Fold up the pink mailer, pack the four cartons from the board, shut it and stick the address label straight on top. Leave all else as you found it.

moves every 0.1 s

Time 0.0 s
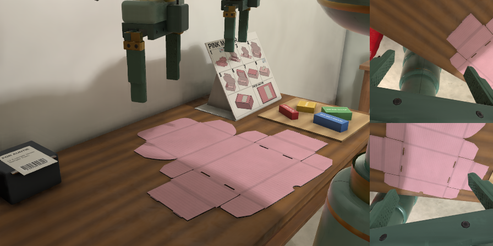C523 R531540469499600499537501593110e594457485 L494545389504600496534503594110e525493324

hold
hold
Le492499496
hold
hold
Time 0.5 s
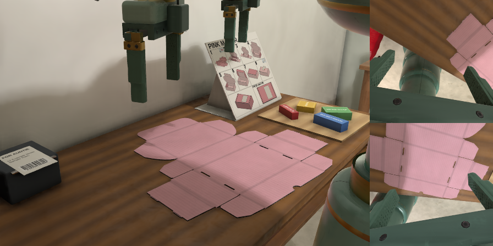C523 R531541469499600499537501593110e594457485 L494545389503600496534503594110e523492323

hold
hold
B500499499
B500495493
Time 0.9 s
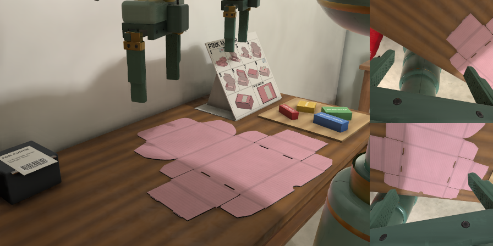C523 R532541469499600499537501593110e594457485 L494545389504600496535503594110e523492323

B499489482
R501500501 B498481469
B497473457
B496467448
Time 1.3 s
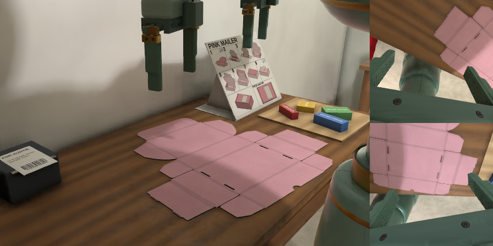C523 R544540478499600500544501590110e608457489 L500545402504600496542503591110e524492334

B495463441
B495460436
B495458434
B495459435
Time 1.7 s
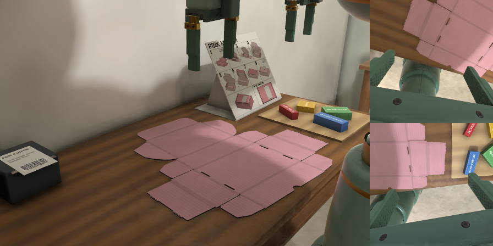C523 R579541498499600500561501579110e639457495 L520545432502600495559503580110e529492357

B495462439
B495465445
B496470453
B498477464
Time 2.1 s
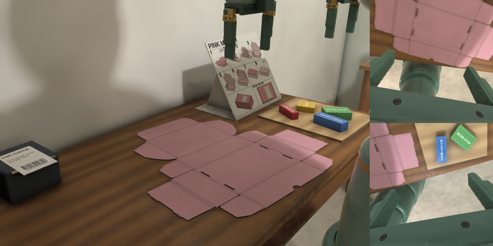C523 R607541508499600500573501569110e668457496 L539545451501600494571503570110e537492377

B499485476
hold
hold
hold
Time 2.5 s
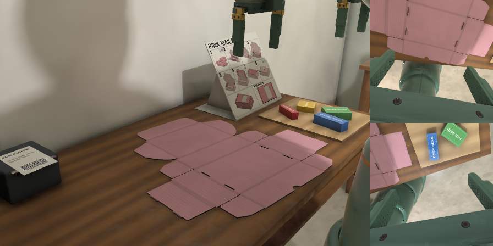C523 R612541509499600500575501567110e676457495 L543545455501600494573503568110e539492382

hold
hold
hold
hold
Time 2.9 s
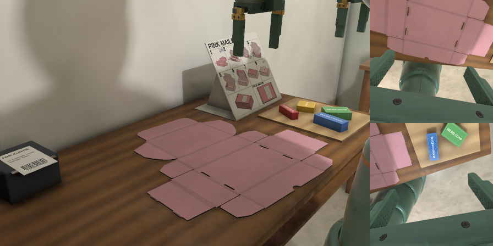C523 R612541509499600500575501567110e675457495 L543545455501600494573503568110e539492382

hold
hold
R500503500e500504500 L500503500e500503500
R501510500e500511499 L501509500e500510500
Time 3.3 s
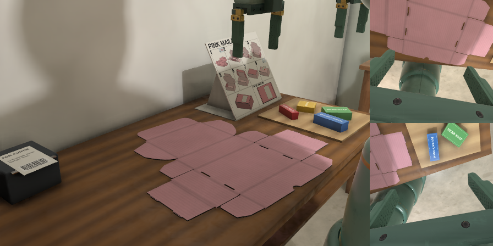C523 R612542509499600500575501567110e675457495 L543546455501600495573503568110e539493382

R501517500e501518499 L500517500e500518500
R500523499e500524499 L500524499e500522500
R499528499e499526498 L500528499e499522500
R500526499e499524499 L500526499e499521500
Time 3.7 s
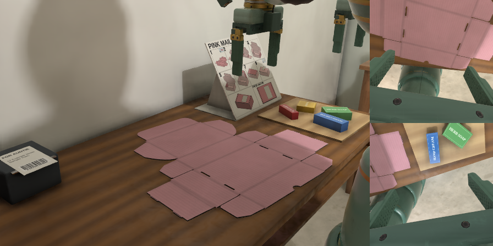C523 R612552509499600500575501567110e675467494 L543557454501600494573503568110e539501382

R500521500e500522500 L500521500e499521500
R500519500e501521500 L500519500e500522500
R500521500e500522500 L500521500e500522500
R500521500e500521500 L500521500e500522500
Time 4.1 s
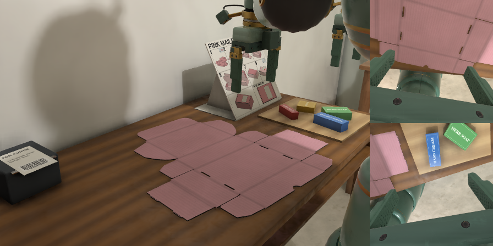C523 R612561509499600500575501567110e675476494 L543566454501600494573503568110e539510382

R500521500e500522500 L500521500e500522500
R500521500e500522500 L500521500e500522500
R500520499e501521500 L500520499e500522500
R500515499e502518501 L500515500e501522500
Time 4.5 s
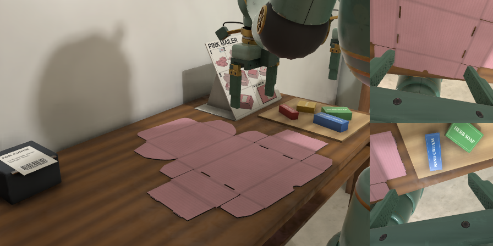C523 R612570509499600500575501567110e675485494 L543574454501600494573503568110e539519382

R500507500e502511501 L500508500e501515500
hold
hold
L500500499
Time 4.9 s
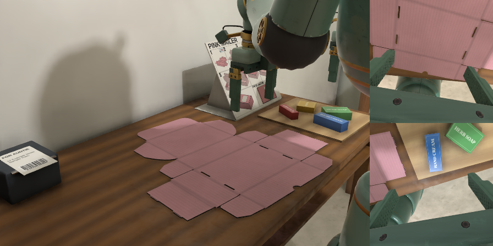C523 R612570509499600500575501567110e676488495 L543575455501600495573503568110e539523382

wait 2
L500499500
R500499499e502503501 Le502507501
Re504505503 Le504513501
Re504507504 Le505517501
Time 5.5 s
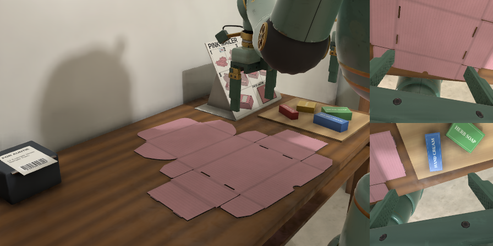C523 R612570509499600500575501567110e676489495 L543575454501600494573503568110e540525382

Re504507503 Le505516502
R500500500e503507503 L500500500e505514502
R500501500e502505502 Le504510502
hold
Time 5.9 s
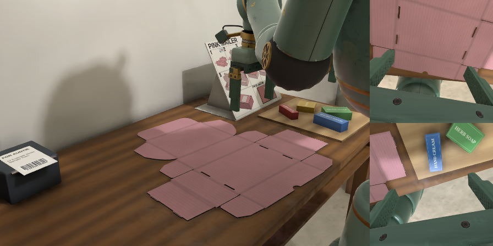C523 R612570509499600500575501567110e678492496 L543575455501600495573503568110e542531383

hold
hold
R500500499 L500501499
hold
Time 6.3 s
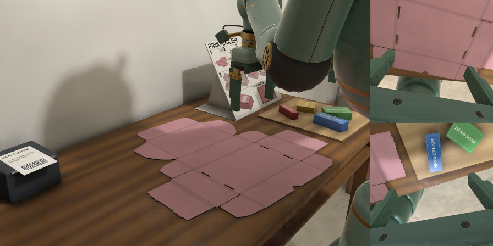C523 R612571509499600500575501567110e678492496 L543575455501600495573503568110e542531383

hold
L500500500e484498500
Le465494501
L499499500e455489502
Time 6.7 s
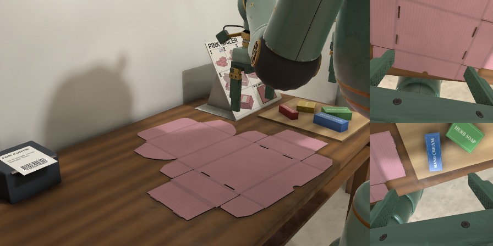C523 R612571509499600500575501567110e678492496 L543575455501600495573503568110e535530383

Le454485505
Le455480507
Le457476510
Le460473512
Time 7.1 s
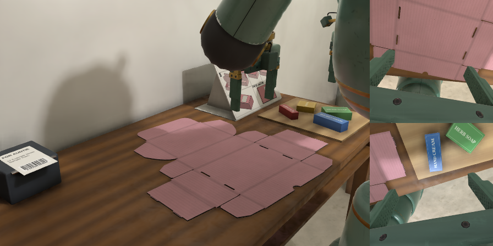C523 R612570509499600500575501567110e678492496 L543575455500600495573503568110e517523386

Le464470514
Le468468516
Le472465517
Le477466518
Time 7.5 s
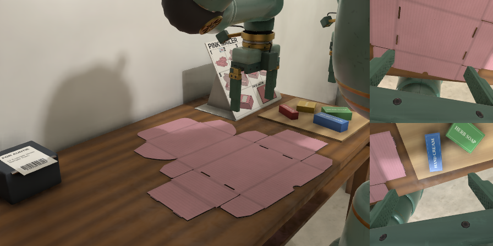C523 R612571509499600500575501567110e678492496 L543575455501600495573503568110e504510392

Le486476512
L500500499
hold
hold
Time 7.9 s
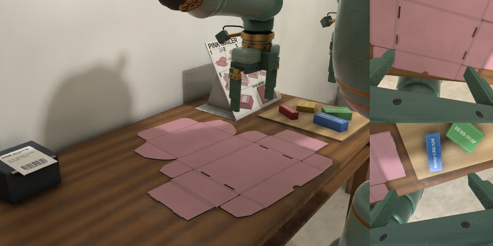C523 R612571509499600500575501567110e678492496 L543575454501600494573503568110e501504395

hold
R491500494501500501495 L500499496500507500500
R482500488502500502491 L500499491500514500500
R478499484503500503500 L499500489500517501500
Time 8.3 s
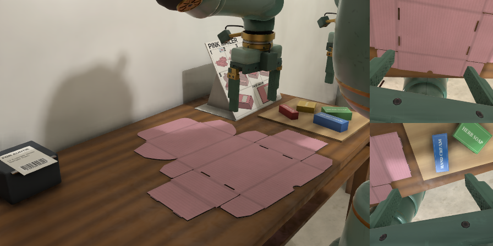C523 R608571506497600502575501567101e676494496 L543575452500600494581503559110e500504394

R478499484503500502495 L499500489500516501500
R478500484503500502500 L499500489500516501500
R478500485503500503496 L500499489500517500500
R478500485503500503500 L500500489500517500500
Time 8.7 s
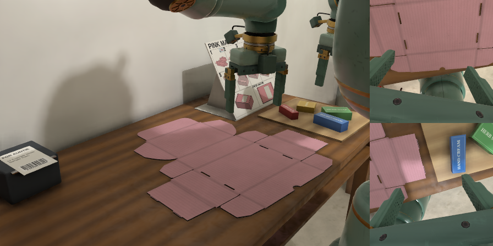C523 R598571499493600506575501567092e671499495 L542575447498600495593504537110e498504391

R478500485503500503495 L500500489500516501500
R477500484502500503500 L500499489500516501500
R478499484502500502495 L500499490500516501500
R478499485503501502500 L500499490500517501500
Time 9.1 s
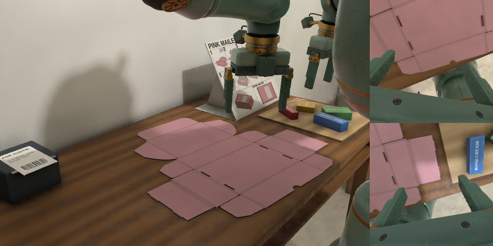C523 R589571493490599510575501567082e665505494 L542575442496600496599505514110e496503389

R478500485503501503496 L500500489499517501500
R478500485503500503500 L499500489499517500500
R479500485503500503495 L500500489500516500500
R478500485503500502500 L500499489500516500500
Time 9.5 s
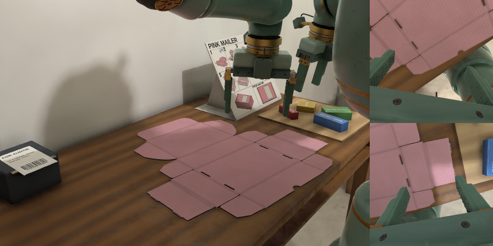C523 R581571487487598513575501566073e658511492 L542575438494600497600505493110e494503386

R478500485503500502495 L501499489500516501500
R478500485503500503500 L500499490500516501500
R478500485502500503496 L500500490500517501500
R479500485502500503500 L500500489500517501500
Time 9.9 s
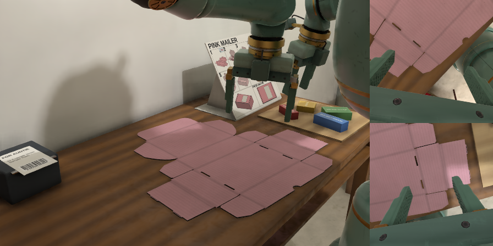C523 R571571480483597517575501566064e650516489 L541575432492600499594507466110e492502384

R478499485503500503495 L501500489500516500500
R478499485503500502500 L500499489500516500500
R478499485503500502496 L500499489500516501500
R478500485503500503500 L500499490500517501500
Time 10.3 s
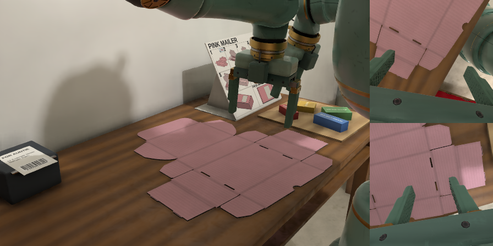C523 R562571474480596521575501566055e641520484 L541575428491600501583508445110e490502381

R478500484503500503495 L500500490500517501500
R479500485503500503500 L500499490500516500500
R480499486 L500499490499515500500
R487500491501500502500 L500500493499510501500
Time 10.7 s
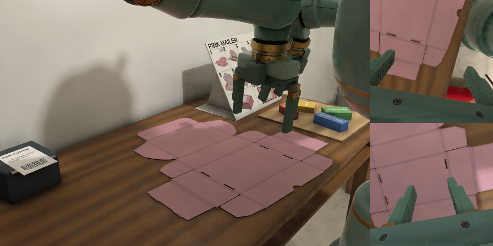C523 R553571468477594525575501566050e633524479 L540574423491600502568508427110e488501378

R495500496501500501500
L500500500500500500500
R501499500
Re500498504 L500499500
